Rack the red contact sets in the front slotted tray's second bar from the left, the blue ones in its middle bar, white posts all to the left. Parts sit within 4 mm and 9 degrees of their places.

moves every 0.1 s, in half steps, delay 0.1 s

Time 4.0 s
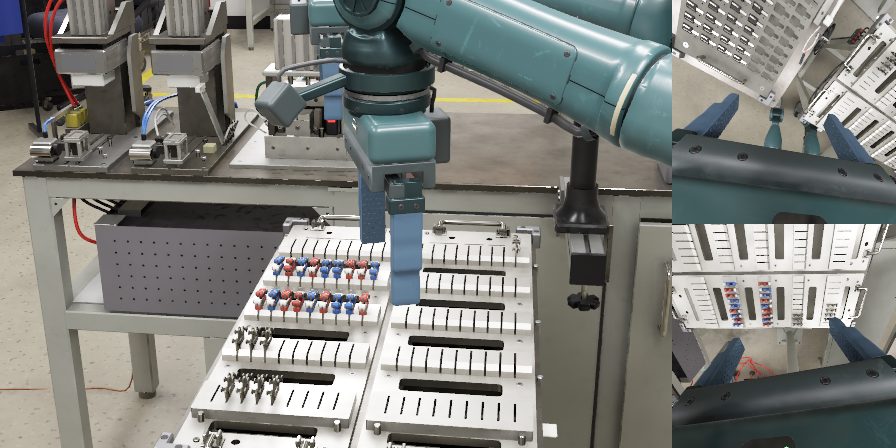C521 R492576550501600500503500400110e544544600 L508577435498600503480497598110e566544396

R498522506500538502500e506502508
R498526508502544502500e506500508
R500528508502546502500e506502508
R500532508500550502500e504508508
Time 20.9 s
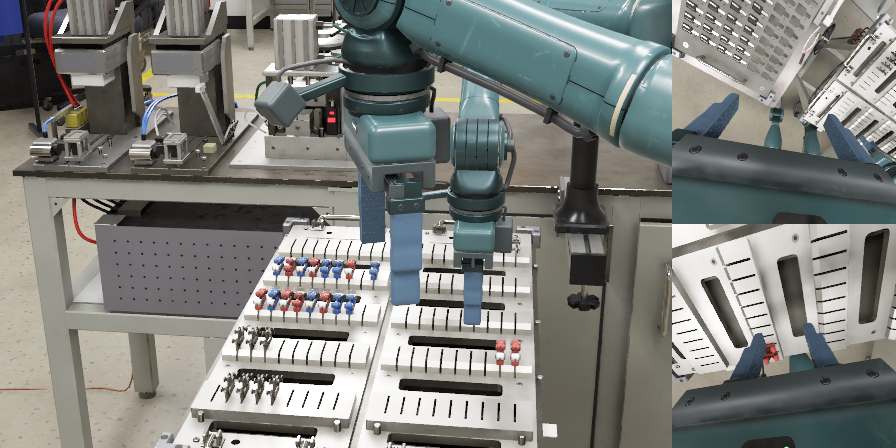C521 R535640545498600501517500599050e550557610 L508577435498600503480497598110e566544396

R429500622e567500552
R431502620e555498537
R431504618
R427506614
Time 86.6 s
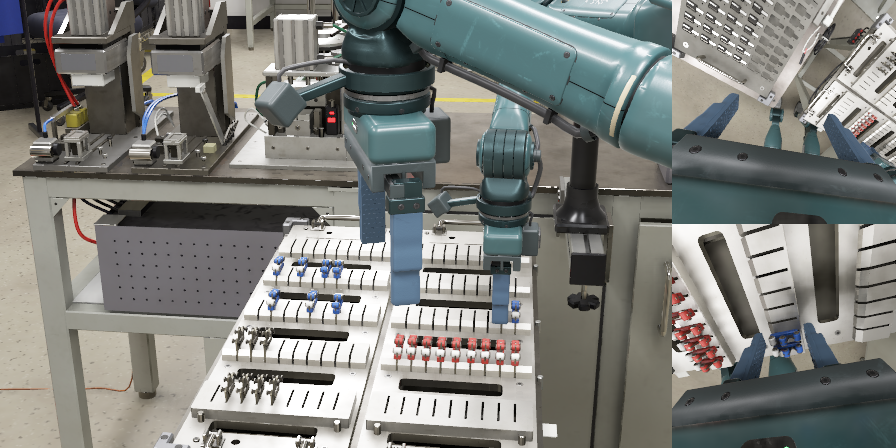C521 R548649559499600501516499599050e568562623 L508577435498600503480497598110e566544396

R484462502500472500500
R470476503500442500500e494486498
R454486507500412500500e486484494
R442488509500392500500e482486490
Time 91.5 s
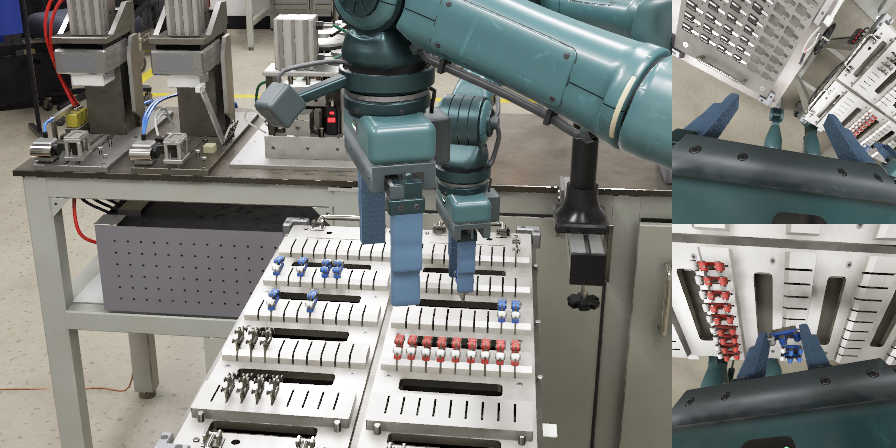C521 R535638557498600501497499600039e563555620 L508578435498600503480497598110e566544396

R532534503500516500500
R524530505
R512518504
R504508502
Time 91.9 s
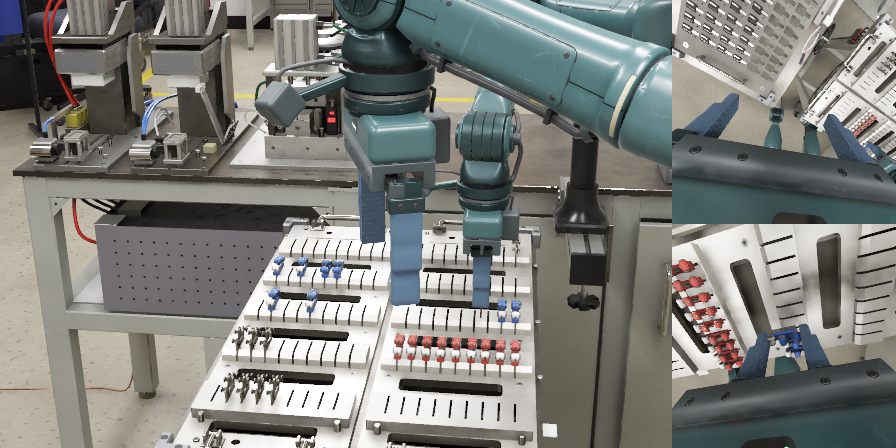C521 R541643557498600501517499599039e564558621 L508577435498600503480497598110e566544396

hold
hold
R504506500
R506510502
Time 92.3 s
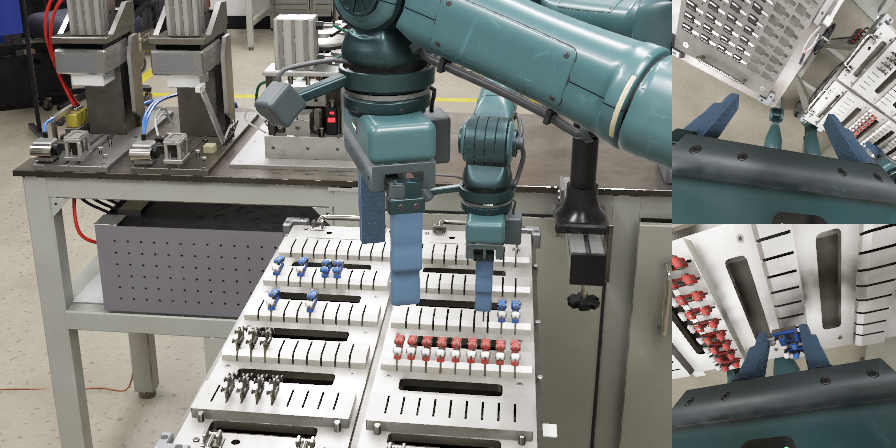C521 R542644557498600501516499599039e564558621 L508577435498600503480497598110e566544396

R508510506
R506506508
R508504508
R508504508500502500500
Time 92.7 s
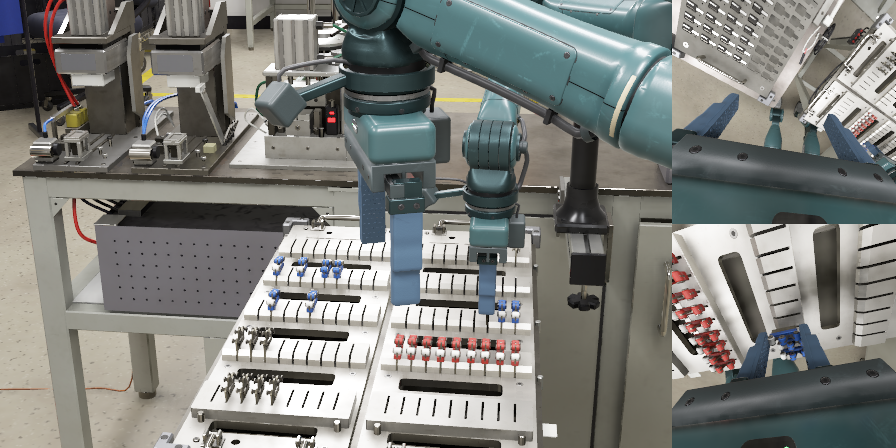C521 R543646558498600501516499599039e565559622 L508577435498600503480497598110e566544396

R506504506
hold
hold
R498510502
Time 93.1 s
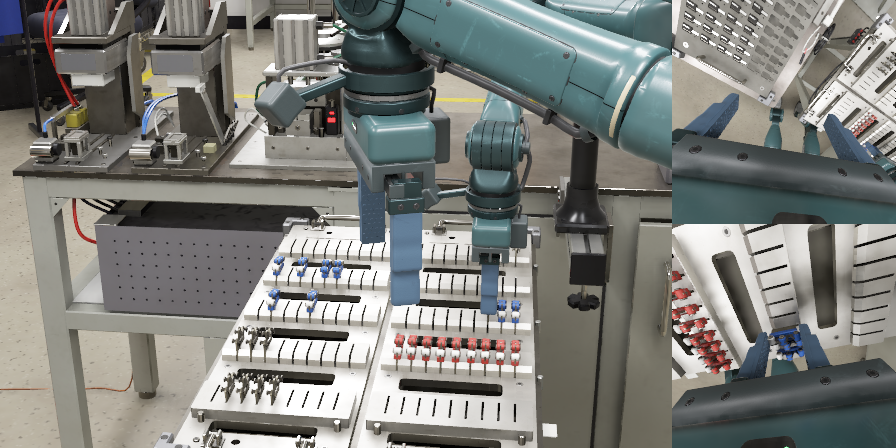C521 R544646559498600501517499599039e567559623 L508577435498600503480497598110e566544396

R496518502
R496516502
R496508500500500500514
R498502500500500500511e504508502
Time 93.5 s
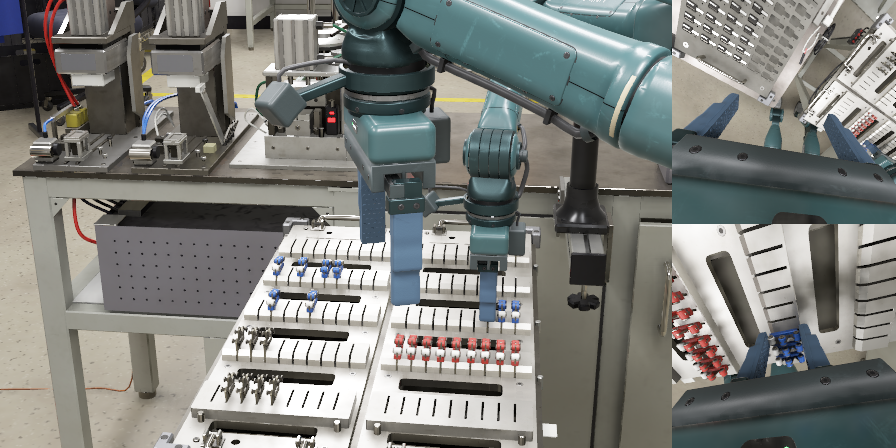C521 R544649560499600501517499599040e566560622 L508577435498600503480497598110e566544396

hold
hold
R500496500
R500476500
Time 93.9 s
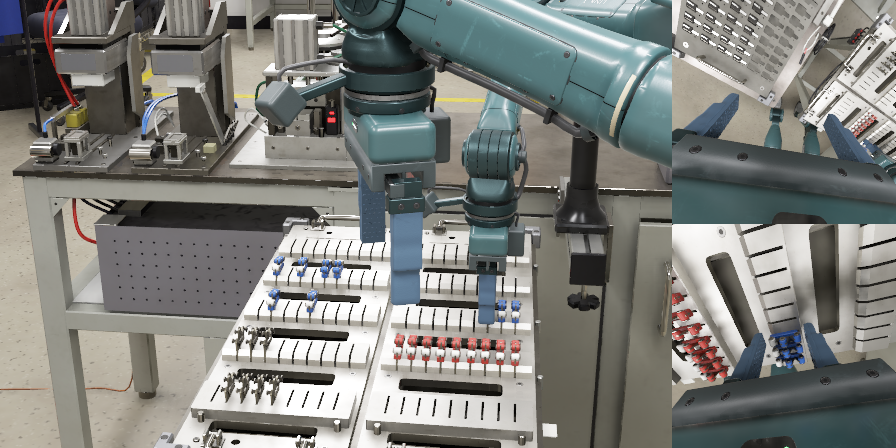C521 R543649560499600501517499599050e566561622 L508577435498600503480497598110e566544396

R496458502500494500500
R484462512500470500500
R471478521500442500500
R461488535500418500500
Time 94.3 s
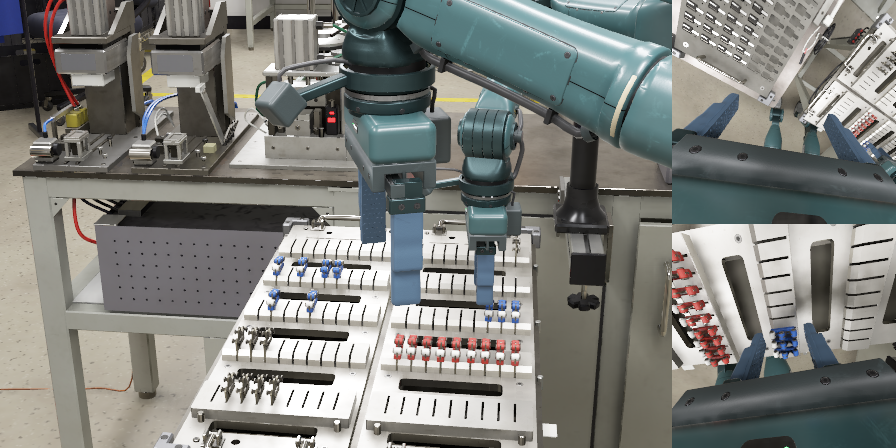C521 R541642561498600501502499600050e569559624 L508577435498600503480497598110e566544396

R453490543500402500500
R449490547500394500500e512490508
R449494547500392500500e508492506
R449496547500392502500e504494504
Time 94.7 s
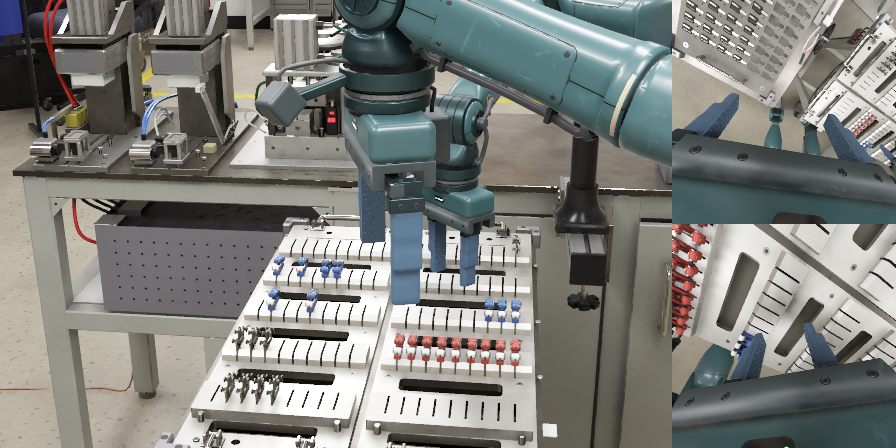C521 R531640571498600499436500577050e572558626 L508577435498600503480497598110e566544396

R449496549500392502500e502498502
R449496549500390500500e498496498
R447498547500388500500e492498496
R443500545500386500500e486496492
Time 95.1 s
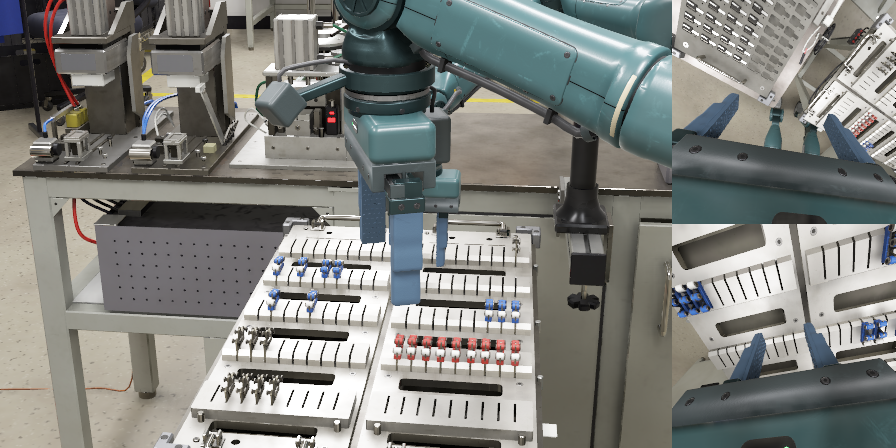C521 R519640581500600498400500508050e573557626 L508577435498600503480497598110e566544396

R441502543500386502500e480496490
R441504543500386502500e474496485
R443508541502388500500
R445510537502392500500
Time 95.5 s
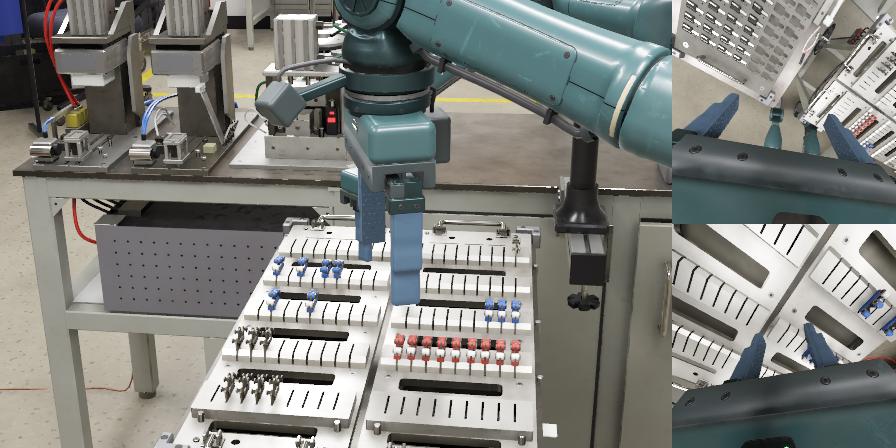C521 R506640590501600498427499431050e569556624 L508577435498600503480497598110e566544396

R451512529500406500500
R457516521500426502500
R464528513500458502500
R470538507
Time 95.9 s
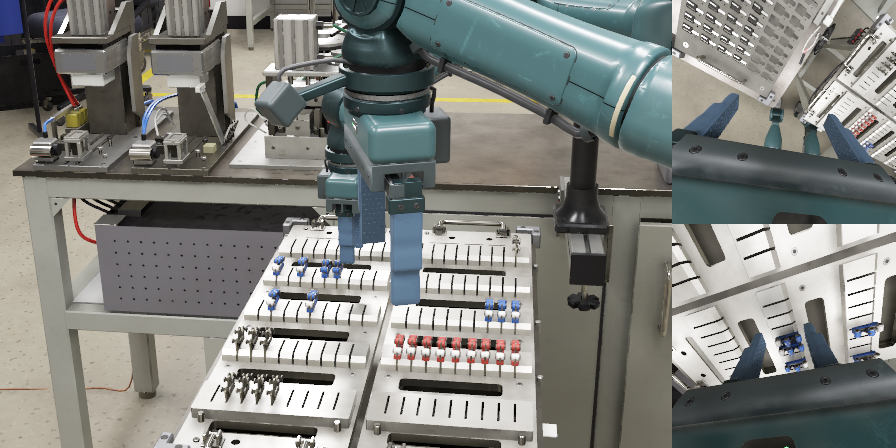C521 R496643595502600499481499402050e562558620 L508577435498600503480497598110e566544396

R480532504
R490518500
R496508500
hold
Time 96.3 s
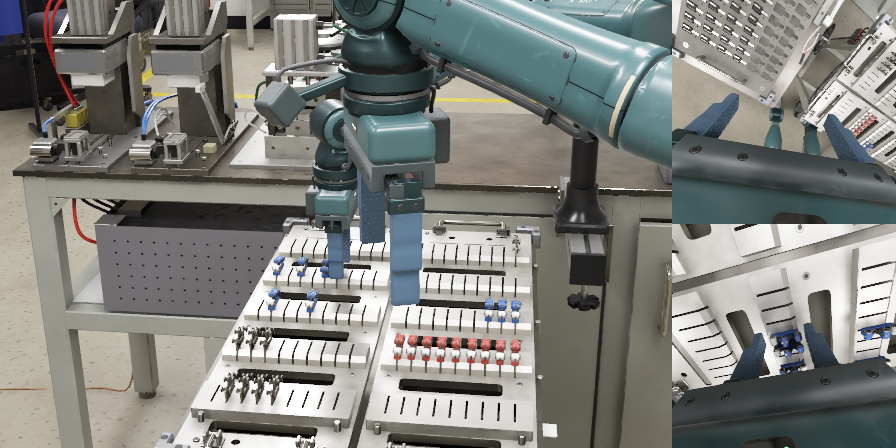C521 R492649595502600499483499401050e557560616 L508577435498600503480497598110e566544396

hold
R500500500500500500460
R500498500500500500460
R500500500500500500460
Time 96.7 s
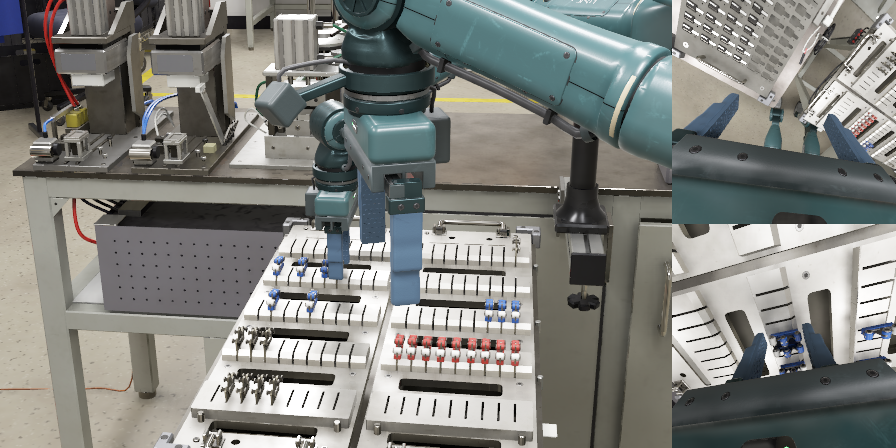C521 R492649595502600499483499401042e557560616 L508577435498600503480497598110e566544396

R500500500500500500460
hold
R500488500
R500472500
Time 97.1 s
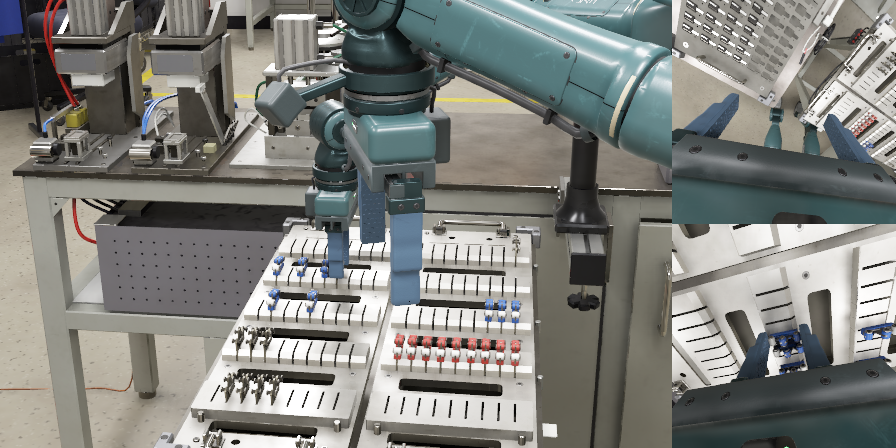C521 R492649595502600499483499401039e557560616 L508577435498600503480497598110e566544396

R500456500e508480508
R502444498e514478508
R508450488500518500500e516482510
R521470476500546498500e512488508
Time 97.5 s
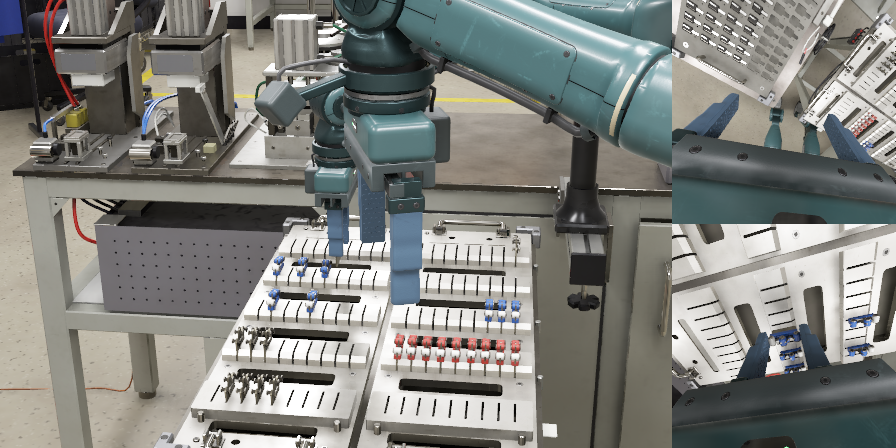C521 R493639595501600499482499402039e559557618 L508577435498600503480497598110e566544396

R531486463500576498500e512492508
R537492453500598500500e512496508
R541492449500608500500e510494506
R543494447500612500500
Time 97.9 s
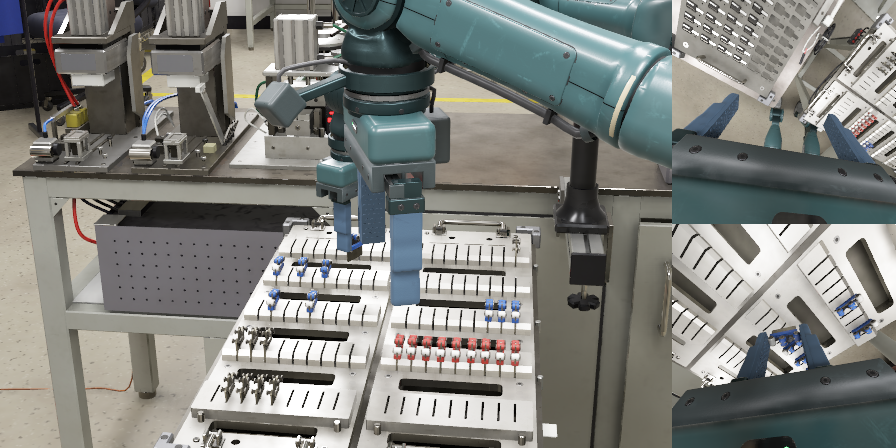C521 R499636587501600498430499429039e562555620 L508577435498600503480497598110e566544396

R543496447500614500500
R543498447500614500500
R545500447498612500500
R547504447498612500500e498498498
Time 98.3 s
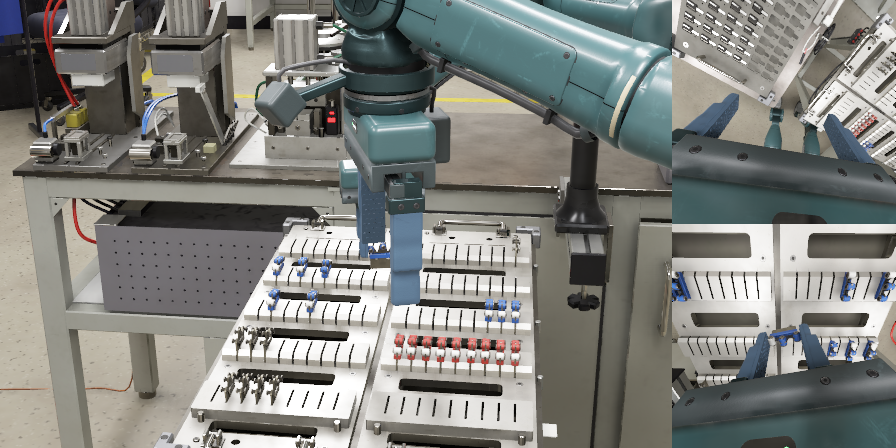C521 R509635576499600499400499504039e564555621 L508577435498600503480497598110e566544396

R547504447500614500500e494496496
R545502449500612500500e492498496
R547502453500608500500e492502494
R549506457498608500500e494502496
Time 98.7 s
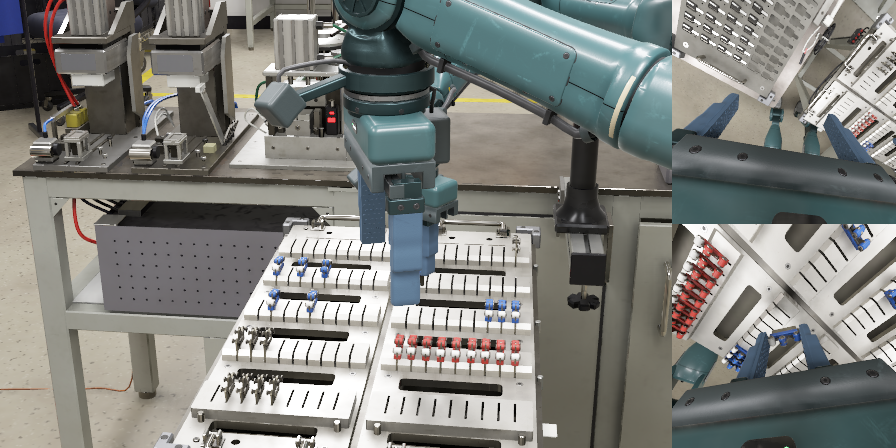C521 R520636565498600500435499576039e563555620 L508577435498600503480497598110e566544396

R551508461498608500500
R547508469498596498500
R543514479500580498500
R536524493500550500500
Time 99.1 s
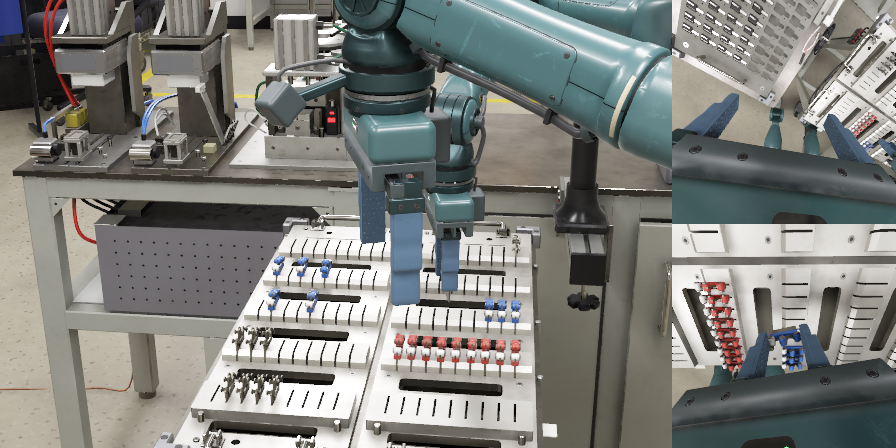C521 R530638557498600500502500600039e562556620 L508577435498600503480497598110e566544396

R534532503500520500500
R526530505
R514520502
R506510502
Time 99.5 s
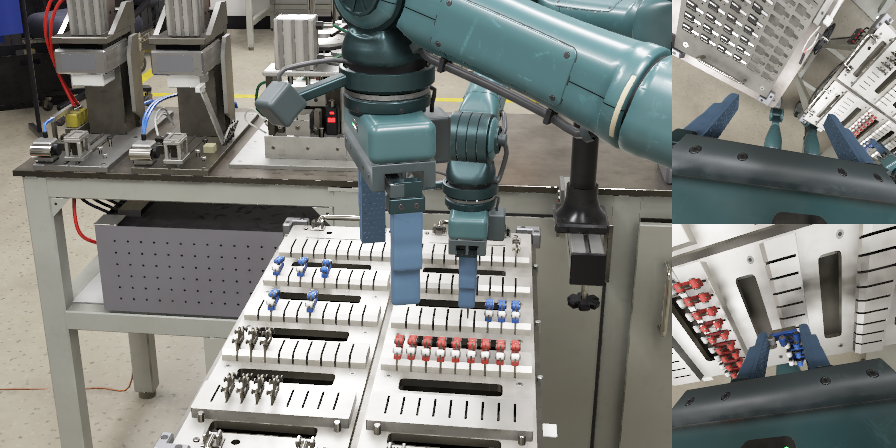C521 R537644557498600501517499599039e563558620 L508577435498600503480497598110e566545396

hold
hold
hold
R502506502
R504510504
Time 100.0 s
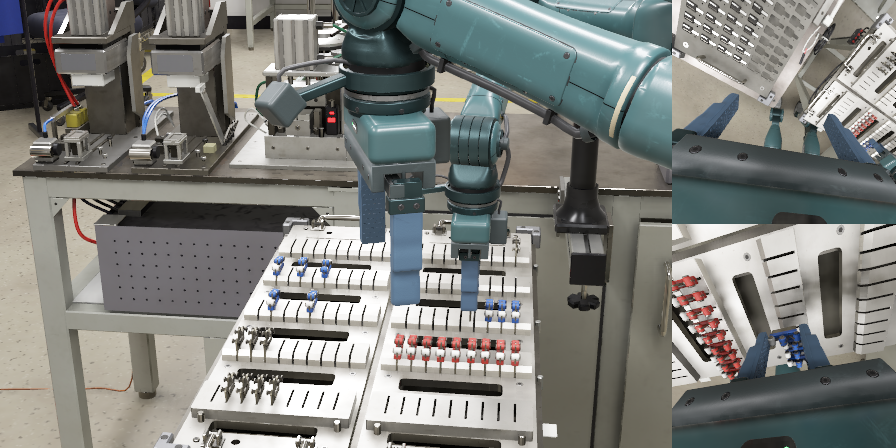C521 R537644558498600501517499599039e563559620 L508577435498600503480497598110e566545396

R506510506
R506506508
R508504510
R508504510
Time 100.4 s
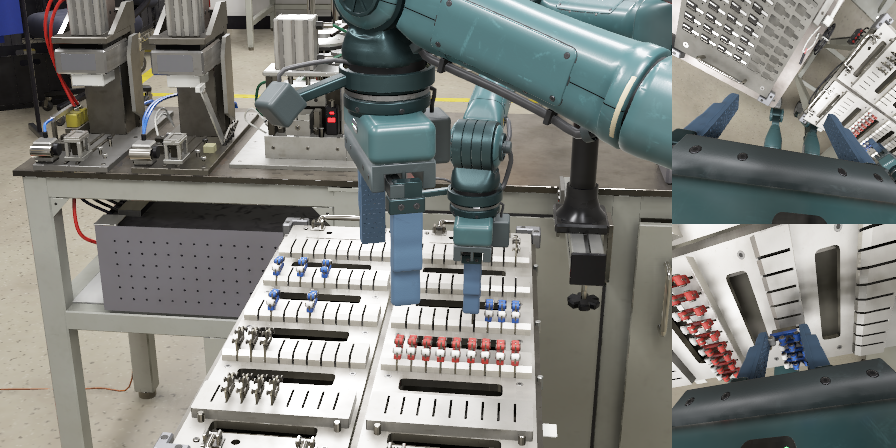C521 R538646559498600501517499599039e564559621 L508577435498600503480497598110e566544396

hold
hold
hold
hold
hold
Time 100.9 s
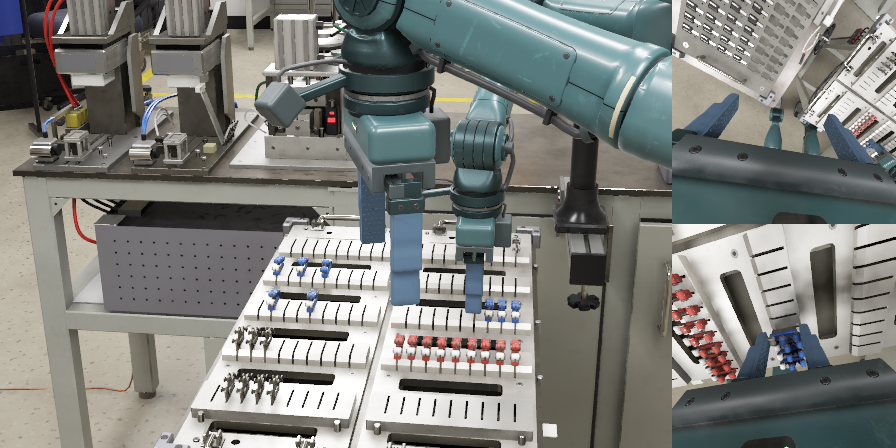C521 R539646560498600501517499599039e566560622 L508577435498600503480497598110e566545396

R498510500
R498518500
R498518500
R498510500500500500515
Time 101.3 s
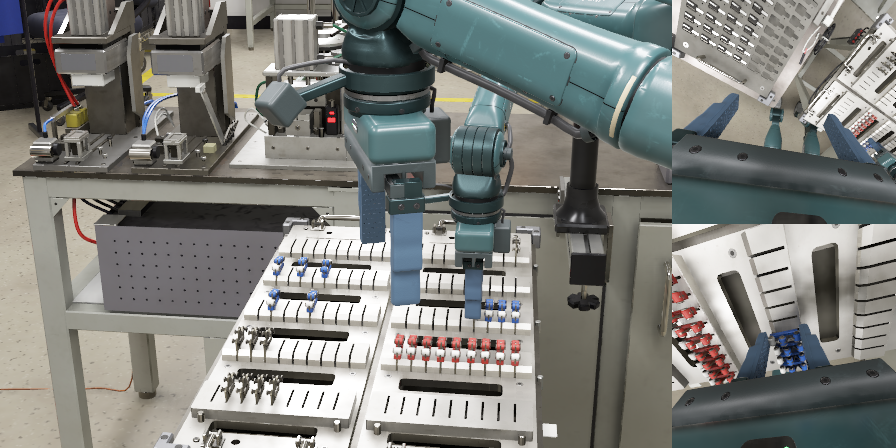C521 R539649560499600501517499599039e565560621 L508577435498600503480497598110e566545396

R498504500500500500511
hold
hold
hold
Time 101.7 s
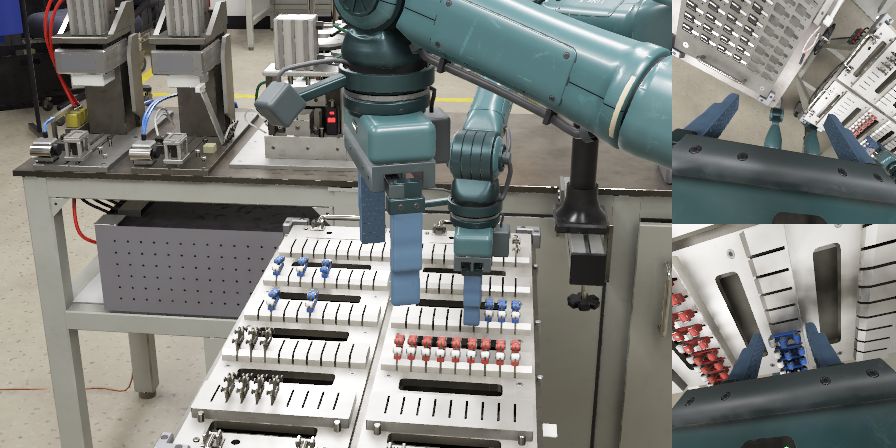C521 R539650560499600501517499599054e564561621 L508577435498600503480497598110e566545396

hold
hold
hold
R500494500e498490500
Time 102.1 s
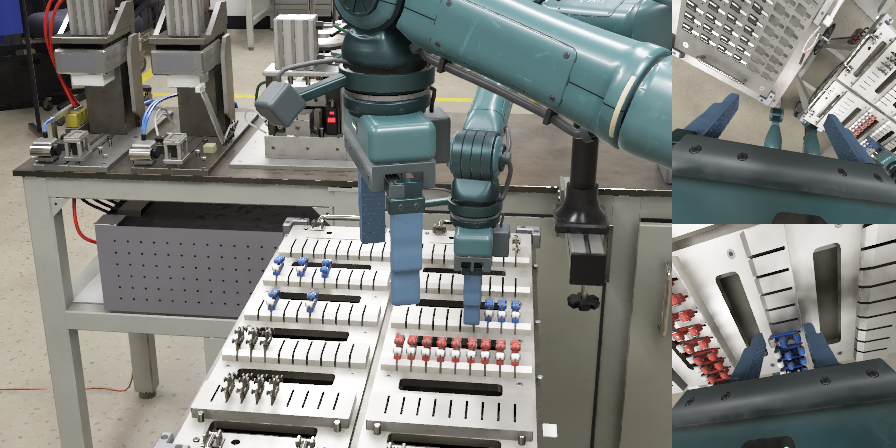C521 R539650560499600501517499599050e564561621 L508577435498600503480497598110e566545396

R498472502
R494454502
R472458507
R446474511
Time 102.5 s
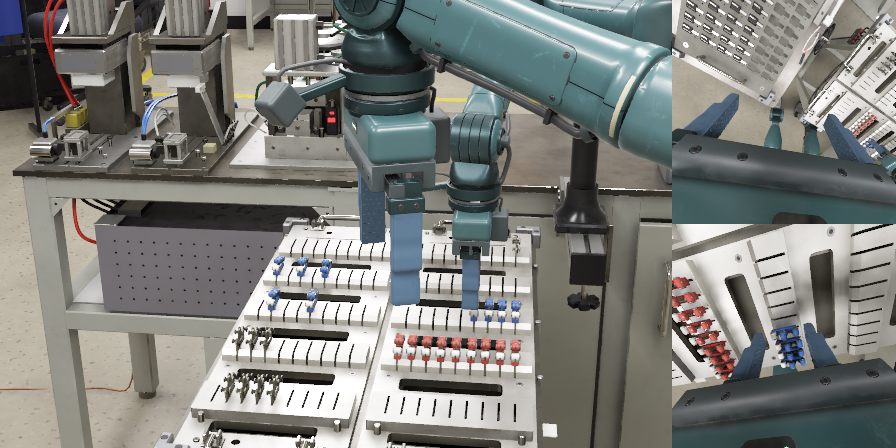C521 R537643560498600501517499599050e566558622 L508577435498600503480497598110e566544396

R416486512
R398492512
R390494511
R390498513e451494461
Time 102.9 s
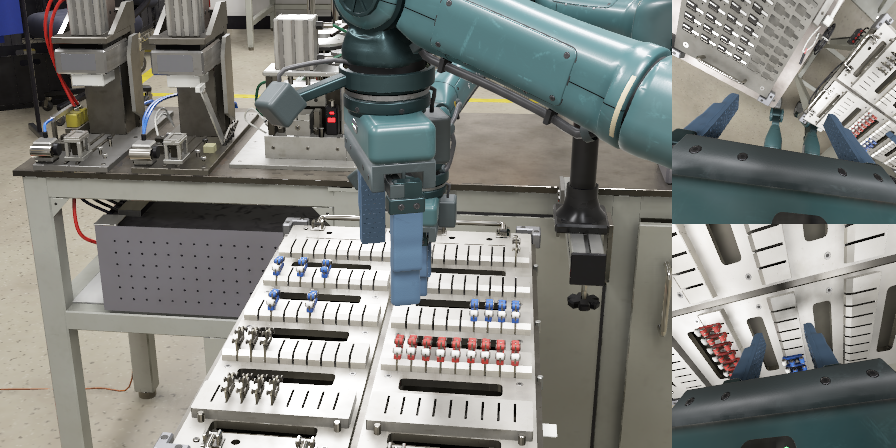C521 R519640563499600501517499599050e561557619 L508577435498600503480497598110e566544396

R390502517e451496457
R390508517e451500453
R406514516e457510457
R428520512
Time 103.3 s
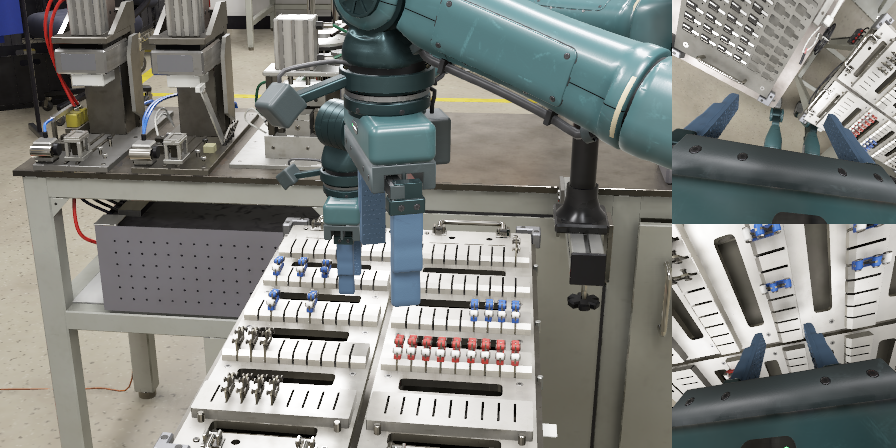C521 R495641566499600501517499599050e550556609 L508577435498600503480497598110e566544396

R452532511
R468540507
R480534506
R488520502
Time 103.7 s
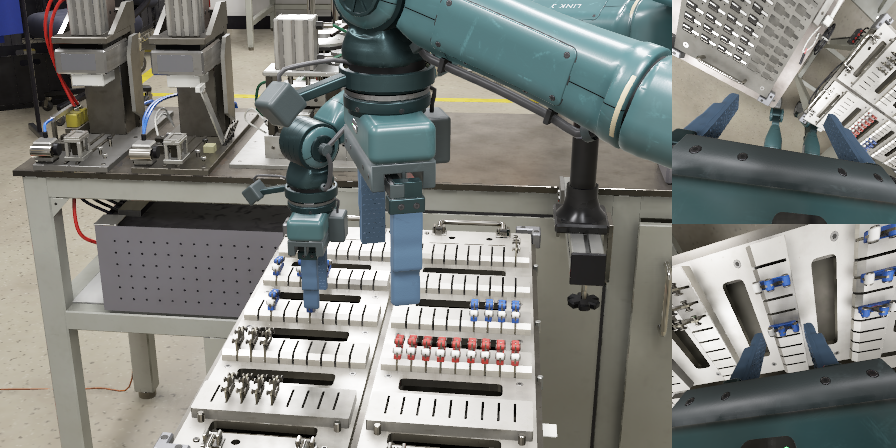C521 R486648568499600501517499599050e544561602 L508577435498600503480497598110e566544396

R496508502
hold
R500500500
hold
R500500500500500500460
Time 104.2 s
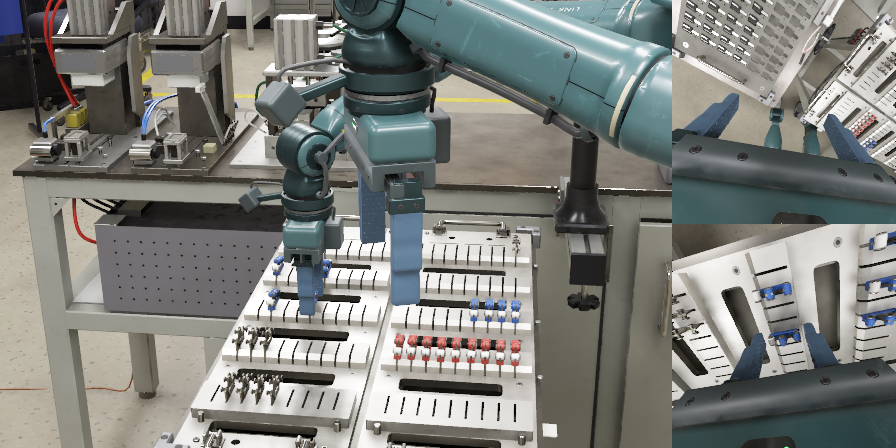C521 R485650569499600501517499599050e543562601 L508577435498600503480497598110e566544396

R500500500500500500460
R500500500500500500460
R500500500500500500460
R500496500
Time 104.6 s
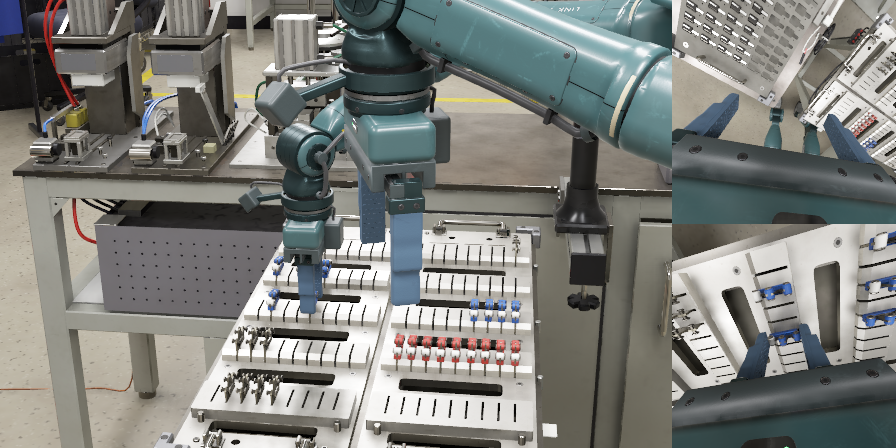C521 R485650569499600501517499599039e543562601 L508577435498600503480497598110e566544396

R500482500
R500464500
R502446500
R508438498
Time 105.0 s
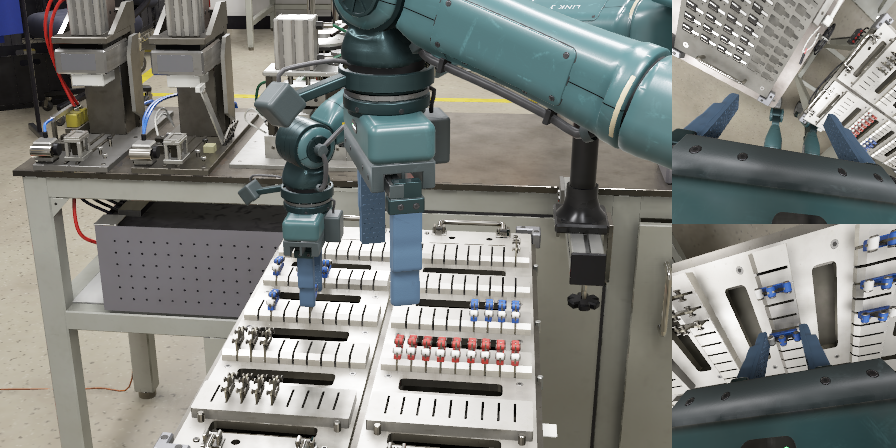C521 R485646568498600501517499599039e544560602 L508577435498600503480497598110e566544396

R532452491
R564474486
R597490478
R617498473e547490547
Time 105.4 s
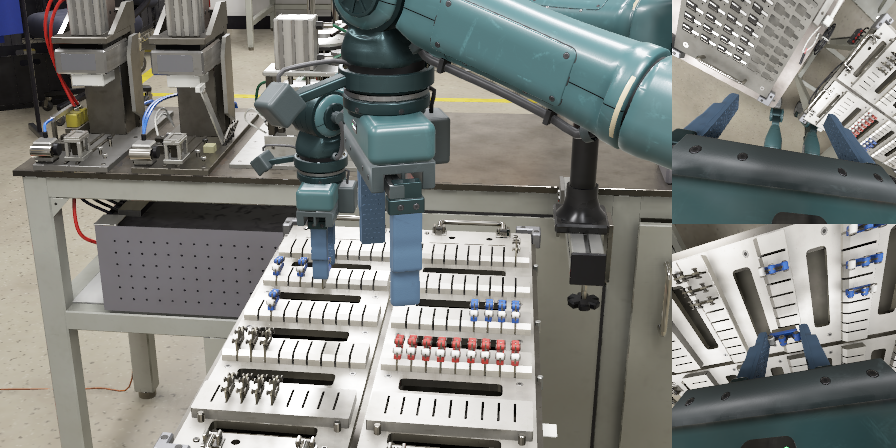C521 R492636567498600501517499599039e548556608 L508577435498600503480497598110e566544396

R627504467e547494543
R625512465e535500529
R607516470
R582518480
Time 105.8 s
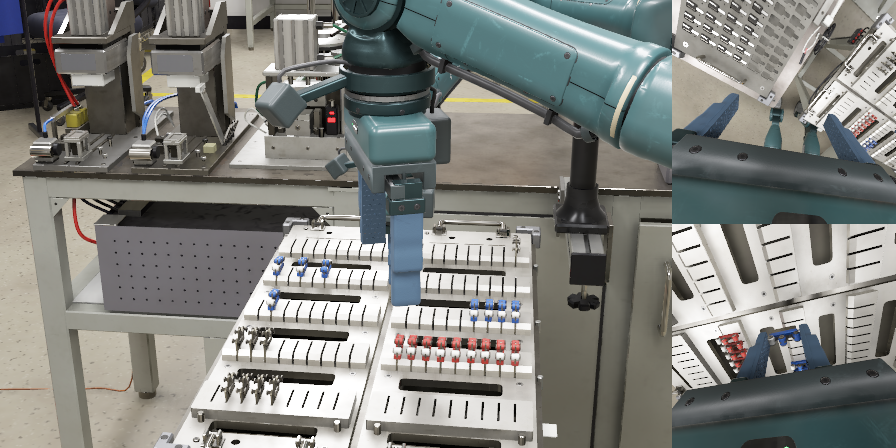C521 R517637560498600501517499599039e558555616 L508578435498600503480497598110e566545396

R558528493
R538536501
R522530505
R514518502
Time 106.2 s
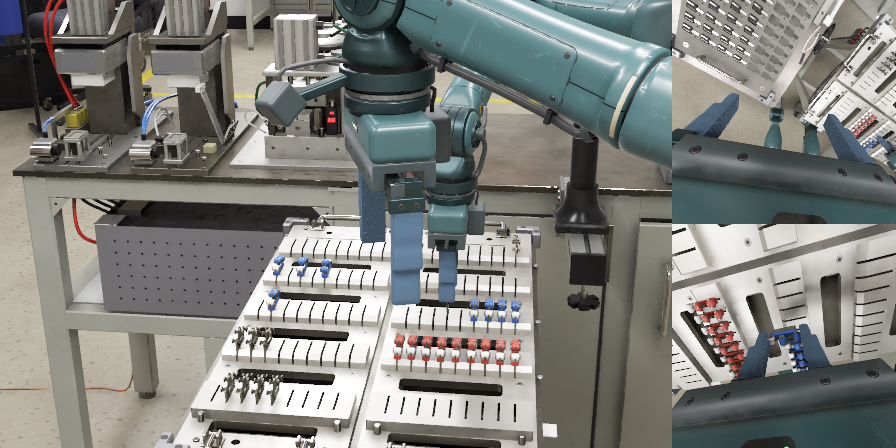C521 R531642558498600501517499599039e561557619 L508577435498600503480497598110e566545396

R506508500
hold
hold
hold
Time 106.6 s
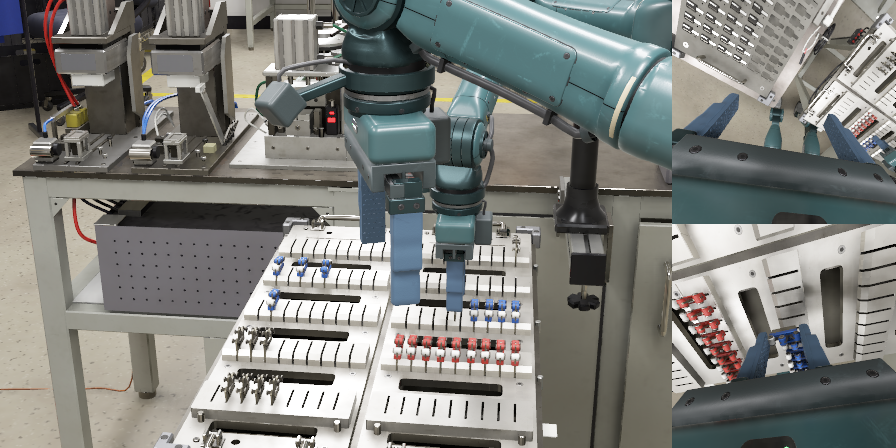C521 R533645558499600501517499599039e561558619 L508577435498600503480497598110e566545396

R504506502
R508510504
R510510508
R508506508
R508504508
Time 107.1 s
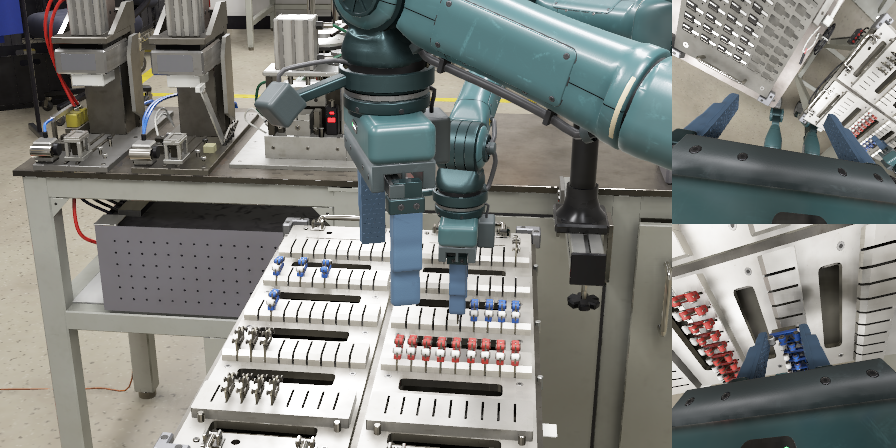C521 R534646559498600501517499599039e562558620 L508577435498600503480497598110e566545396

R510506508
R508506506
hold
hold
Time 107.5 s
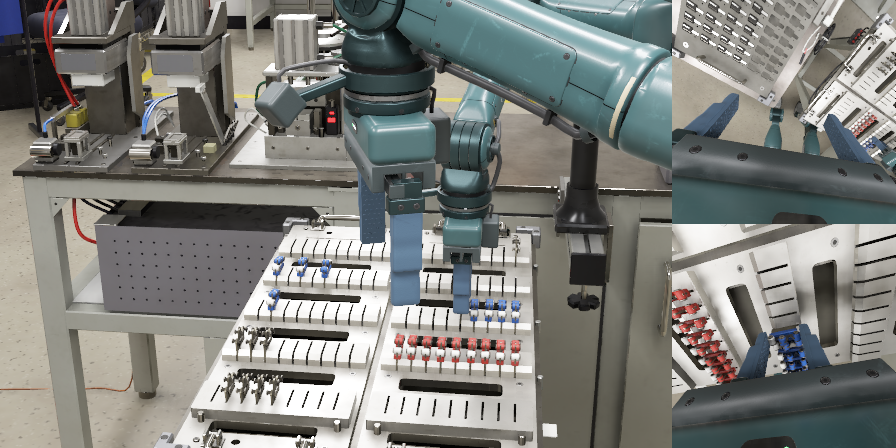C521 R535647560498600501517499599039e564559621 L508577435498600503480497598110e566545396

R498508502
R496516504
R494514502
R496508502500500502514
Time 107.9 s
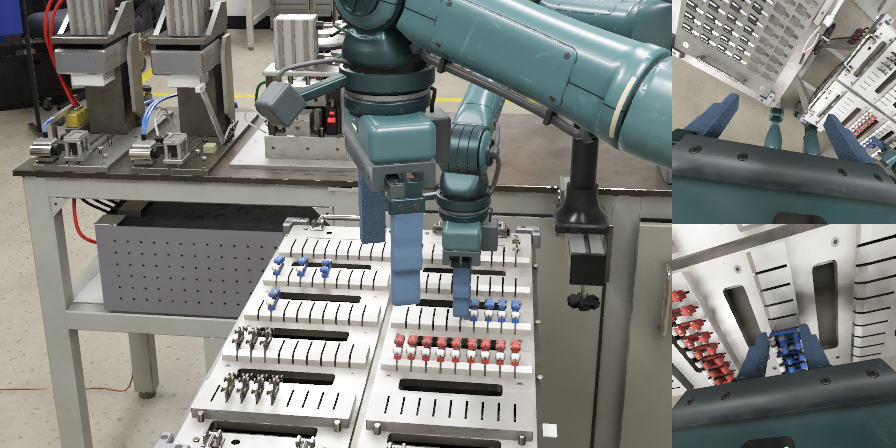C521 R535649561499600501517499599039e564559621 L508577435498600503480497598110e566545396

R498504500500500502511
hold
hold
R500494500
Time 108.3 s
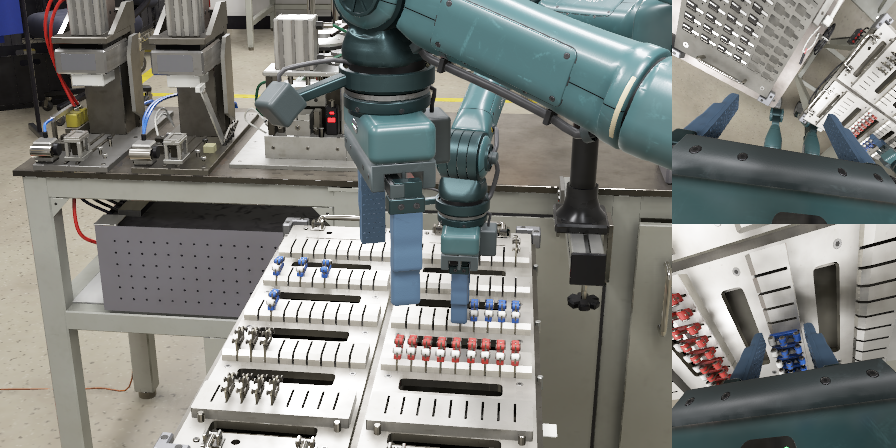C521 R535650561498600501517499599050e563560620 L508577435498600503480497598110e566545396

R498474502
R496454504500496500500
R488460512500470500500e512484510
R475476521500442500500e510486506
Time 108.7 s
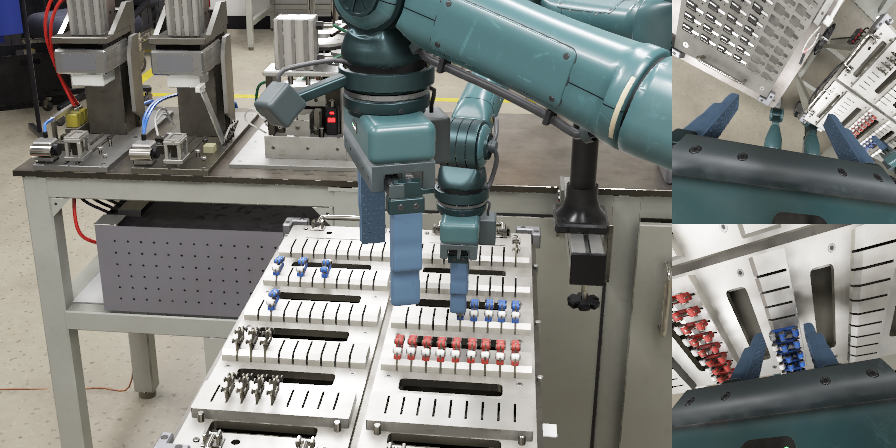C521 R534645561498600501516499599050e565558622 L508577435498600503480497598110e566545396

R465488533500418500500e512492506
R459490541500402500500e512494506
R455490545500394500500
R453492547500392500500
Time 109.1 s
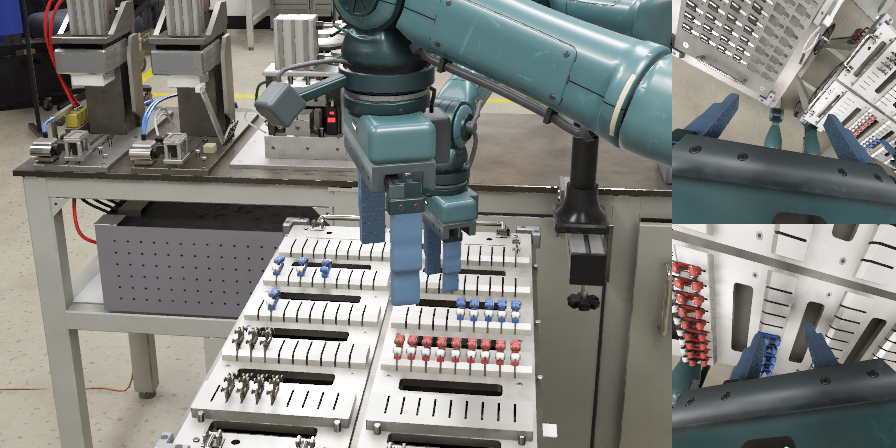C521 R527641568498600500461500592050e568556623 L508577435498600503480497598110e566544396

R453496547500390500500
R451498547500388500500
R451500547502386500500e492494494 Le502500500
R449502545500386502500e486494492
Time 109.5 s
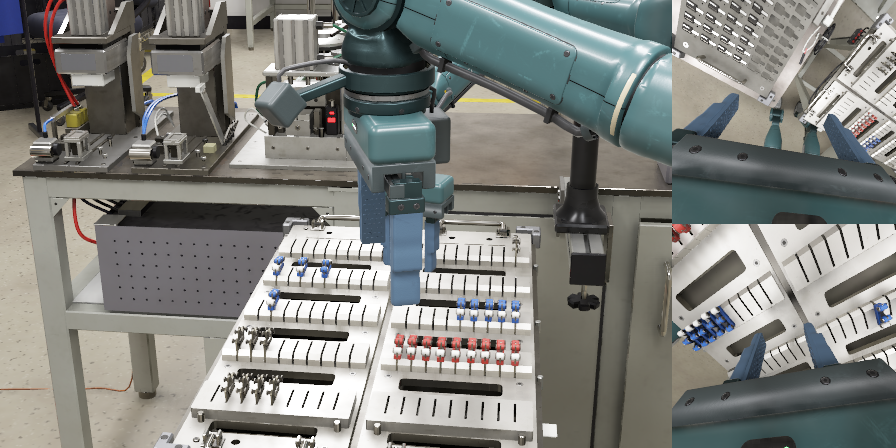C521 R516640578499600498407500536050e568556624 L508577435498600503480497598110e566544396

R449502543500386502500e486496492
R449504545500388500500
R449508545500388500500
R445510541500386500500
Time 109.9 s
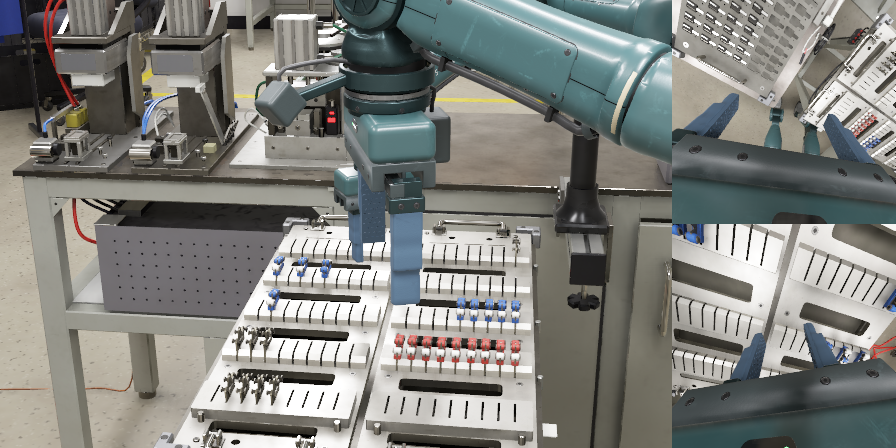C521 R505640587500600498411499455050e565555622 L508577435498600503480497598110e566544396

R445510535500392502500
R453510527500408502500
R462516519502430500500e470506479
R466530511502462500500e469508473
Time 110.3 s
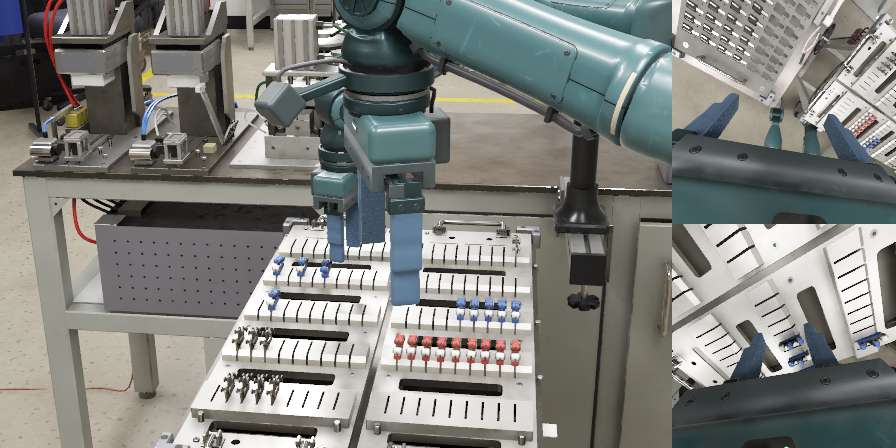C521 R494642594502600498467499406050e560557618 L508577435498600503480497598110e566544396

R472538505e469514473
R482530504500498500500
R490516502
R498506502500500502500
